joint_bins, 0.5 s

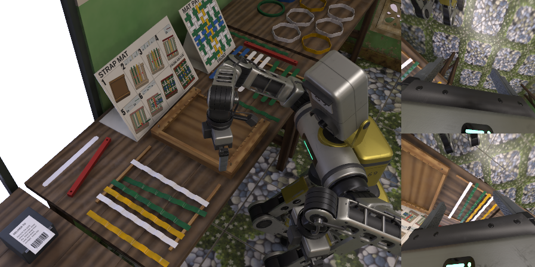R joints 121 5 -76 67 -66 115 -109, 403 11 281, 0 0 -100, 0 100 0, 110. L joints 15 128 18 109 138 -105 27, 270 340 271, 0 0 -100, 0 100 0, 110. Torso joints 230. Base. Camera 587 724 1206, -12 -64 -76, -98 18 0

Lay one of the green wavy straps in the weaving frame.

128 128 128 128 128 128 128 255 126 129 129 128 128 129 128 255 128 150 126 89
